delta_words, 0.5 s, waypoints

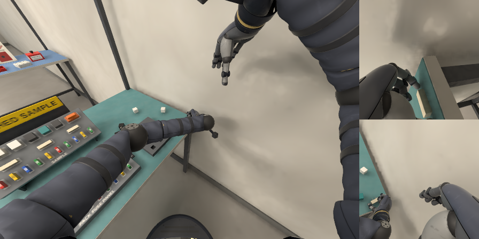R 124 156 363, 0 100 0, 0 0 100, 96, tips 15 -12 123, 21 106 124, 4 106 125, -13 107 122, -28 104 102. L 48 541 517, -63 72 28, -40 0 -92, 37, tips 15 -11 125, 15 -82 125, 6 -44 74, -10 -40 66, -22 -39 59. Base. Head 0 45. Camera 554, 0 71 71, 100 0 0

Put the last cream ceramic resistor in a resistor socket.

R right 1 near 1t500500500 L down 2 tipaway 0 close 6t500496500i500505500m500500499r500500500l501500500 B500500500
